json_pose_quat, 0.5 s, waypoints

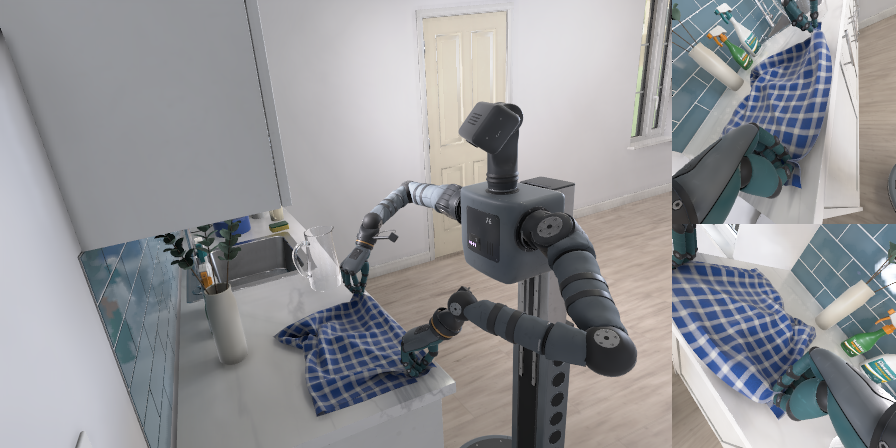R 370 -267 61, -1 0 -100, 93 37 -1, 0, tips 15 38 125, 22 51 126, 1 50 126, -13 46 122, -28 49 109. L 362 82 15, 0 0 -100, -66 75 0, 0, tips 17 -45 120, 21 -58 125, 4 -50 122, -13 -53 122, -27 -55 109. Camera 753 790 673, -29 -90 -32, -93 34 -13
{"right": {"position": [0.370, -0.267, 0.061], "rotation": [0.002, -0.559, -0.829, 0.002], "gripper": 0.000, "thumb": [0.015, 0.038, 0.125], "index": [0.022, 0.051, 0.126], "middle": [0.001, 0.050, 0.126], "ring": [-0.013, 0.046, 0.122], "little": [-0.028, 0.049, 0.109]}, "left": {"position": [0.362, 0.082, 0.015], "rotation": [0.001, -0.351, 0.937, -0.002], "gripper": 0.000, "thumb": [0.017, -0.045, 0.120], "index": [0.021, -0.058, 0.125], "middle": [0.004, -0.050, 0.122], "ring": [-0.013, -0.053, 0.122], "little": [-0.027, -0.055, 0.109]}}

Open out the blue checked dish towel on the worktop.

{"right": {"position": [0.371, -0.267, 0.061], "thumb": [0.020, 0.075, 0.105], "index": [0.019, 0.030, 0.115], "middle": [0.005, 0.040, 0.119], "ring": [-0.013, 0.047, 0.122]}, "left": {"position": [0.369, 0.074, 0.052], "rotation": [-0.002, -0.350, 0.937, 0.003], "thumb": [0.020, -0.071, 0.107], "index": [0.020, -0.038, 0.117], "middle": [0.004, -0.046, 0.121], "ring": [-0.013, -0.050, 0.122], "little": [-0.028, -0.052, 0.109]}}
